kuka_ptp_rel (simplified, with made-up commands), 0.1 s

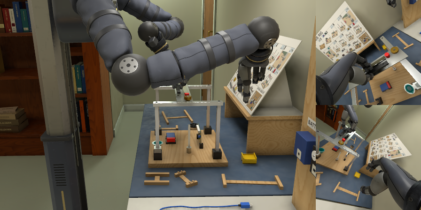R joints 27 40 -11 89 85 -90 -64, 509 -271 1123, 3 14 -99, 17 97 14, 56, tips 15 11 125, 24 82 126, 7 82 125, -10 40 66, -21 39 59. L joints 60 17 -101 129 20 -106 107, 338 -4 1084, 0 0 -100, -100 1 0, 8, tips 16 -35 124, 24 -58 126, 7 -58 125, -10 -43 56, -22 -42 51. Torso joints 938. Base. Camera 251 -1112 1362, 1 95 -30, 100 -2 -2

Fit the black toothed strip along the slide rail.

R: GRIP(56.6)
L: PTP_REL {A1 -0.04, A2 0.20, A3 -0.89, A4 0.31, A5 -1.26, A6 0.20, A7 0.04}
L: GRIP(0.0)
